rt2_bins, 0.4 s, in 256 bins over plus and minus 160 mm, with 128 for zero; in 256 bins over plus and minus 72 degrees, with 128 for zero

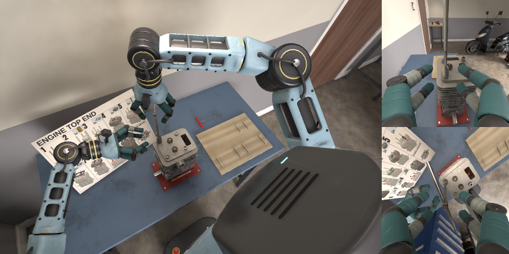R 469 -1 432, 0 0 -100, -66 -75 0, 48, tips 19 -34 131, 19 30 131, -19 32 131, -19 -31 131. L 478 60 303, -14 -96 -26, -99 14 0, 40, tips 18 28 131, 19 -28 131, -19 -28 131, -19 28 131. Base. Camera 122 120 923, 43 -32 -84, -53 -85 6

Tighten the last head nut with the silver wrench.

0 128 127 133 128 128 136 141 128 130 128 128 126 128 128 125 128 128 131 128 128 128 128 128 128 128 164 128 128 128 128 128 128 128 128 128 128 128 128 128 128 128
